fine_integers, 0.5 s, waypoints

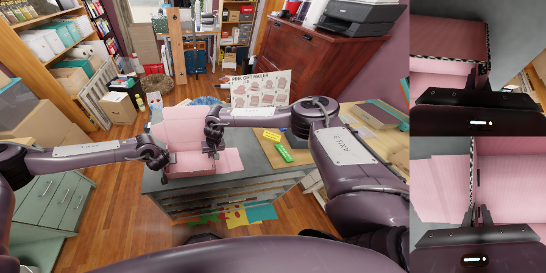R 533 -110 20, 8 0 -100, -4 100 0, 18. L 530 120 37, 53 0 -85, 3 100 2, 9. Base. Head -9 49. Camera 134 -11 646, 65 -10 -75, -15 -99 0
53318,-10965,2049,-581,30652,32,1768,53004,11968,3717,437,25873,165,881,0,0,0,-1485,8509

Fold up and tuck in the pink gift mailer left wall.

53335,-11010,1912,-582,30655,13,1756,53084,11985,2761,404,25809,39,790,-15,-6,1,-1479,8510
